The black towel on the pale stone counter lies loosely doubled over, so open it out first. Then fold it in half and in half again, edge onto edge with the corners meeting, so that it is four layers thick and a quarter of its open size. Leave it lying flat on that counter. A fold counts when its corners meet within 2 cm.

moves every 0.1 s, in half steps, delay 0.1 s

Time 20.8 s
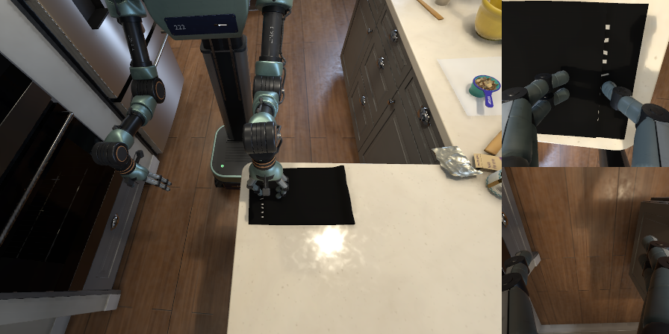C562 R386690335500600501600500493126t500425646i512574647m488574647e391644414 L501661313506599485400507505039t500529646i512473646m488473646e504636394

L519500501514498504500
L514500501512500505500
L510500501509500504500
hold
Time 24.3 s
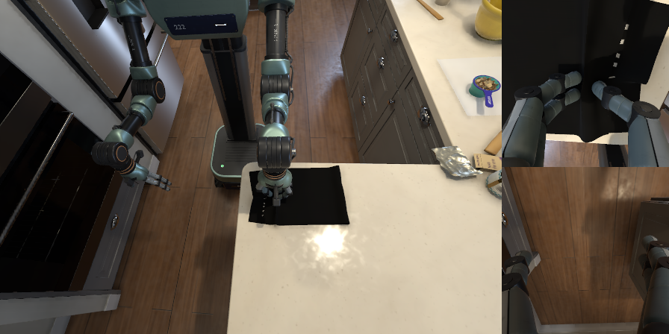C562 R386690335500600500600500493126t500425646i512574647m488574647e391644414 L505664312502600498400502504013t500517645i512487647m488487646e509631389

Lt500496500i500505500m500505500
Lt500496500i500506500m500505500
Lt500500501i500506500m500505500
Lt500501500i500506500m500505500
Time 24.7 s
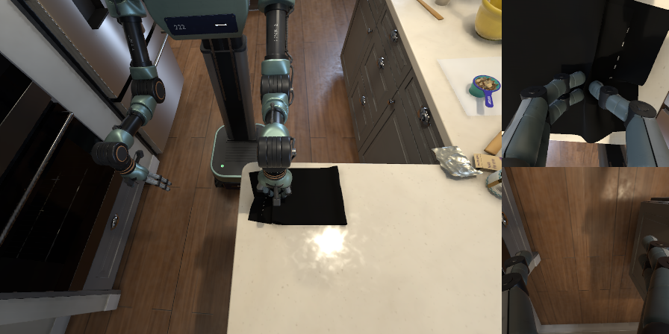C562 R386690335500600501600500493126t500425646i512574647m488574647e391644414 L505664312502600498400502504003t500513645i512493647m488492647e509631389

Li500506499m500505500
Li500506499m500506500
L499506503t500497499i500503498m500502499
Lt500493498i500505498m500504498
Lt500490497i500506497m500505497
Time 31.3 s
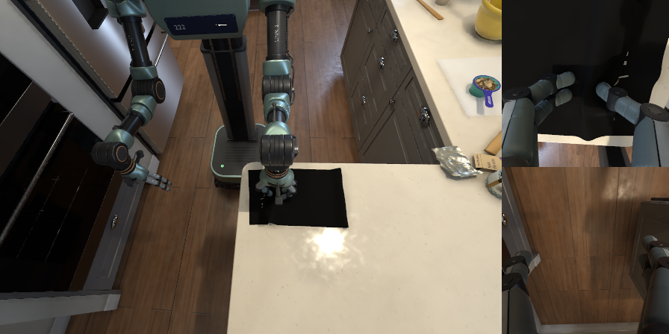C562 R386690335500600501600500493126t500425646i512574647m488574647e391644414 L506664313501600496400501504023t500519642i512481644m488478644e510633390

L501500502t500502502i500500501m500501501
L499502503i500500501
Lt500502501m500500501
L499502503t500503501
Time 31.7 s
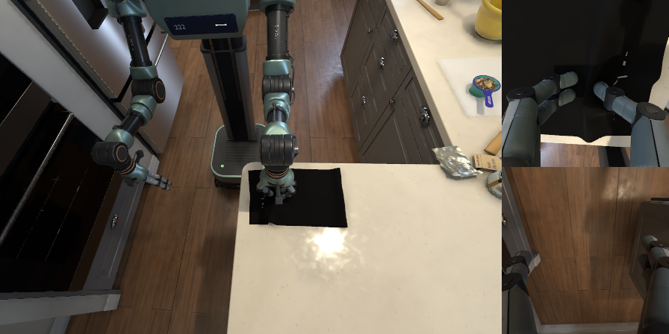C562 R386690335500600501600500493126t500425646i512574647m488574647e391644414 L507664313501600496400501504020t500519644i512483645m488480645e510633390

Li500499501
Lm500499501
Lt500503502
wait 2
L501504502t500505501i500496501m500496501
Lt500510501i500490501m500491501
Lt500513501i500486500m500487501
L502504503t500513501i500487500m500488501
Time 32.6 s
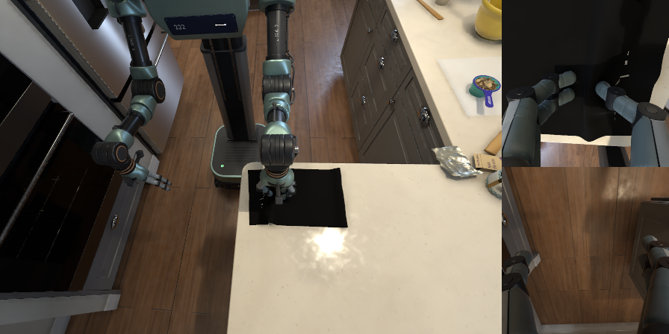C562 R386690335500600500600500493126t500425646i512574647m488574647e391644414 L506664313501600496400501504026t500522645i512479647m488478646e510633390

L502504503t500511501i500489500m500489501
Lt500509500i500495500m500491500
Li500499500m500491500
Lt500505500
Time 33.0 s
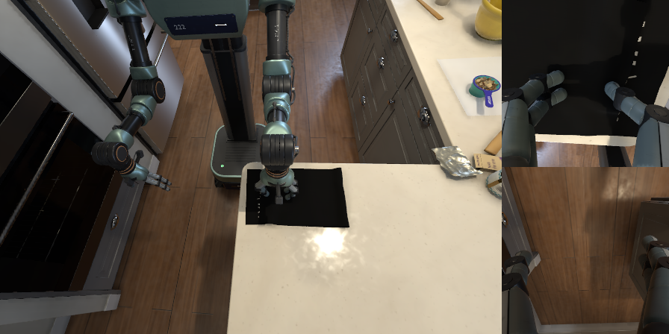C562 R386690335500600501600500493126t500425646i512574647m488574647e391644414 L507664313501600496400501504049t500534645i512466647m488469646e511633390

L502502503t500502500m500497501
L504500502t500494500i500504500m500504501
Lt500488498i500508498m500509499
L504500502t500483497i500512498m500512498
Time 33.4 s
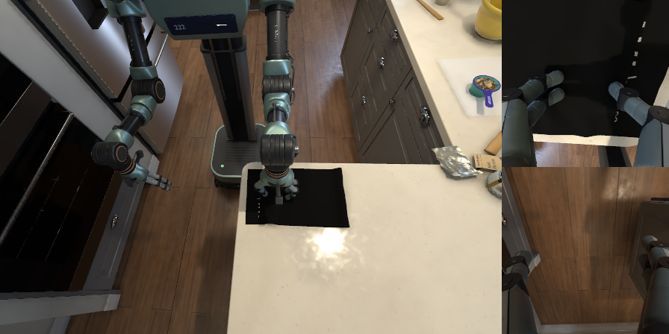C562 R386690335500600501600500493126t500425646i512574647m488574647e391644414 L507664313501600496400501504053t500537645i512467647m488467646e511633390

hold
L502500503t500495500i500505500m500506500
Li500502501m500503501
L503498501t500502502
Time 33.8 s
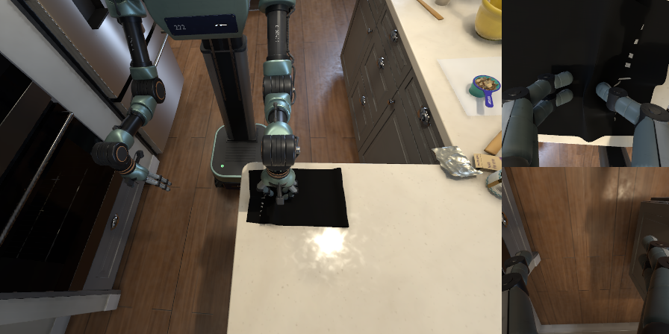C562 R386690335500600501600500493126t500425646i512574647m488574647e391644414 L507664313501600496400501504026t500521643i512478645m488478644e511633390

hold
L501500502m500500501
Lt500501501
hold
L499496503
L497488502494500501500
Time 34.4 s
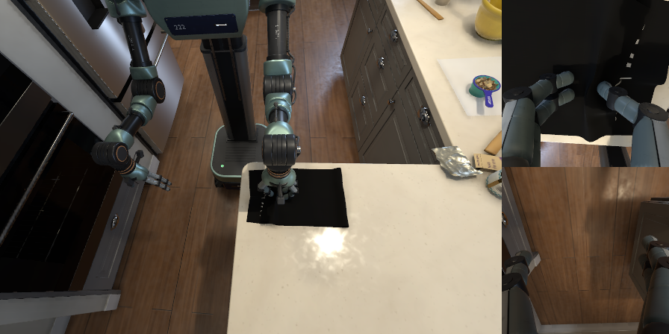C562 R386690335500600501600500493126t500425646i512574647m488574647e391644414 L508664313501600496400501504027t500523645i512479646m488479646e511633390

L493478504488500502500
L492472507485500502500t500504501i500495501m500495501
L494468506485500502500t500511501i500489501m500488501
L496470505487500501500t500510500m500489500
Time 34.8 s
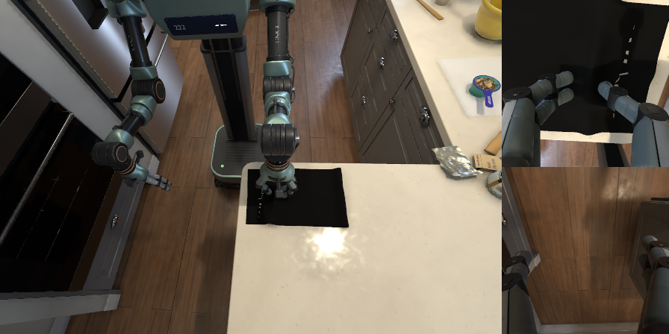C562 R386690335500600501600500493126t500425646i512574647m488574647e391644414 L506660313500599487400500504031t500525646i512477646m488477647e511635392

L495474503487500501500
L497484502
L499492503i500498500
hold
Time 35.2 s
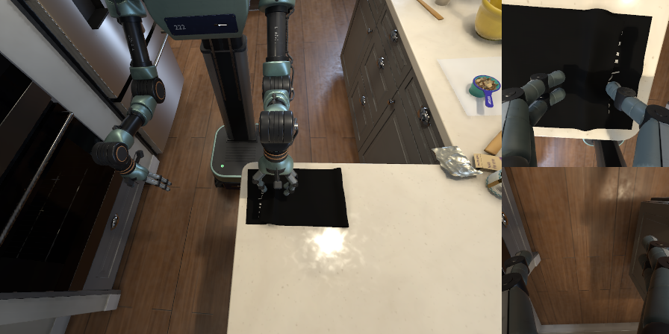C562 R386690335500600501600500493126t500425646i512574647m488574647e391644414 L505655313499598480400500504049t500534645i512468647m488468646e511637395

hold
L501498502499526494500
L501500502499556489500
L501500502500578484500
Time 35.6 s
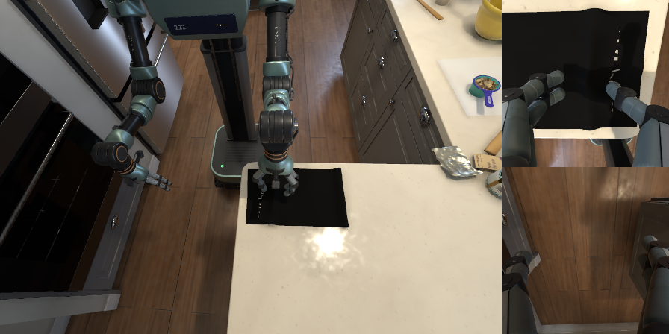C562 R386690335500600501600500493126t500425646i512574647m488574647e391644414 L506655313499598480402503518050t500534645i512467647m488467646e511637394

L501498502498592480500
L499498503498598480500
L499498503499604478500
L500498500499606478500
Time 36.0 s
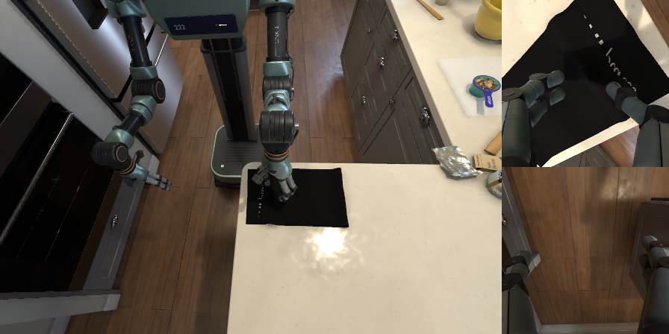C562 R386690335500600501600500493126t500425646i512574647m488574647e391644414 L506655313499598479438515577050t500534645i512467647m488467646e511637395

L500498500499606478500
L501498502499604478500
L499498503499604478500
L499498503499606478500
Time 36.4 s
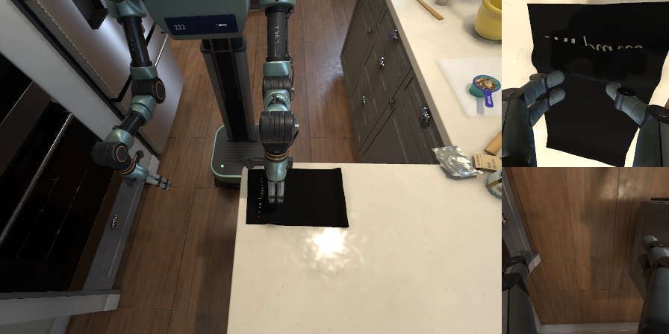C562 R386690335500600501600500493126t500425646i512574647m488574647e391644414 L505655313499598479515521597050t500534645i512467647m488467646e511637394

L499498503499606478500
L501498502500602479500
L501498502500600479500
L501498502498592480500
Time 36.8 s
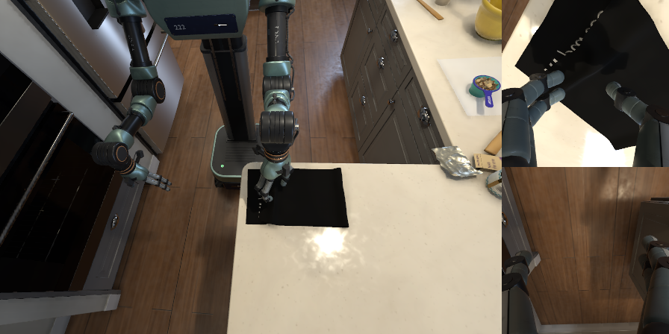C562 R386690335500600501600500493126t500425646i512574647m488574647e391644414 L505655313499598480582513556050t500534645i512467647m488467646e511637394

L499498503499580482500
L499498503499564487500
L499498503500548491500
L501498502499528494500
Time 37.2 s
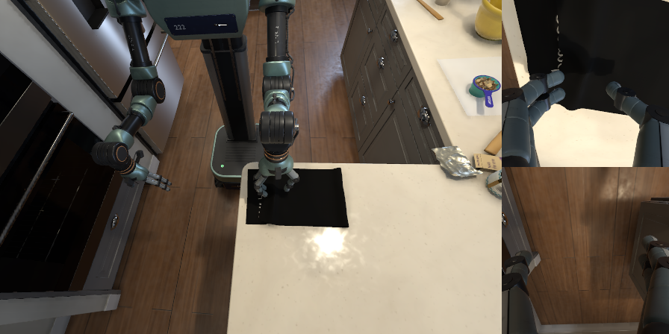C562 R386690335500600501600500493126t500425646i512574647m488574647e391644414 L505655313498598479600502503050t500534645i512467647m488467646e511636394

hold
hold
Lt500490500i500490500m500493500
Lt500492501i500488500
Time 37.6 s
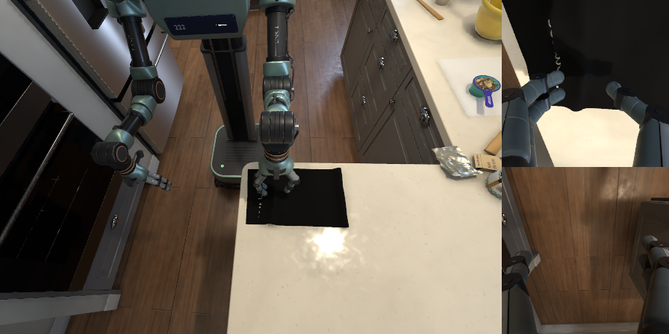C562 R386690335500600501600500493126t500425646i512574647m488574647e391644414 L505655313499598479600500495050t500534645i512467647m488467646e511637394

Lt500492501i500488500
Lt500492501i500490500
Lt500491500i500492500
Lt500490499i500494500
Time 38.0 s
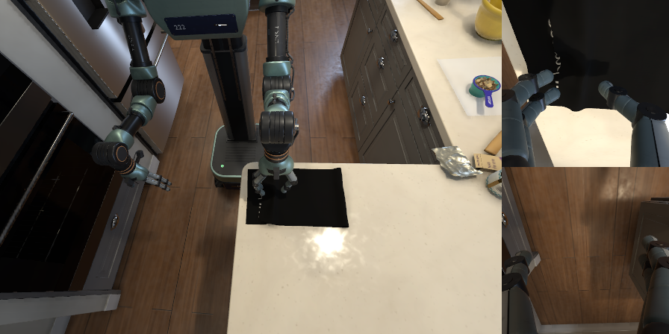C562 R386690335500600501600500493126t500425646i512574647m488574647e391644414 L505655313499598479600500496049t500523646i512453647m488461646e511637394

Lt500493499i500495500
hold
Lt500498500i500497501
Li500497501
Li500497501
